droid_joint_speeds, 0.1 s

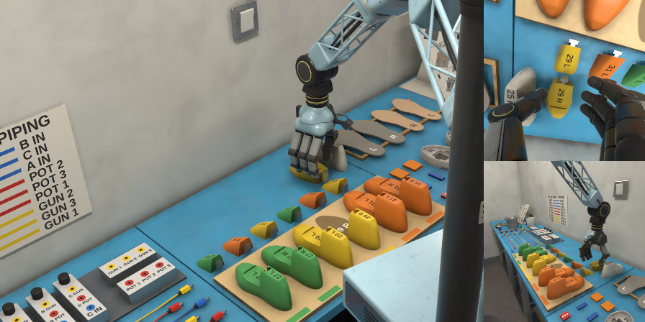R joints 23 57 23 85 -25 44 -106, 813 -104 66, -1 3 -100, -42 91 3, 62, tips 0 -43 176, 30 50 178, 0 42 178, -30 44 178. Torso joints 531. Camera -557 700 1067, 78 -33 -53, -44 -89 -9

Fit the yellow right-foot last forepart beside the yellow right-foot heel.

[-0.04, -0.02, -0.03, 0.05, -0.03, -0.06, 0.06, 0.59, 0.000, 0.000, 0.000, 0.000, 0.000, 0.000, 0.000, 0.000, 0.000, 0.000, 0.000, 0.000, 0.000]
